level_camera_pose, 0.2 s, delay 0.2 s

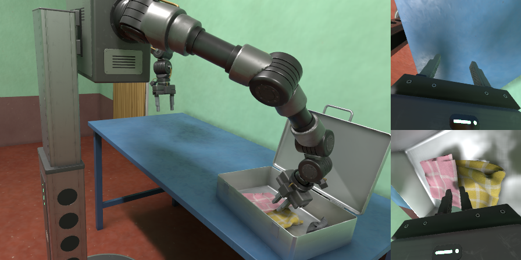R 312 497 862, -25 86 44, 39 50 -77, 19. L -130 349 1492, 12 98 -17, 82 0 57, 70. Base. Camera 541, 2 29 96, 100 -8 0
R578624466475586544539550423019 L468587623512598483582500557070 B500500500

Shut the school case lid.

R580623463475587543540549423019
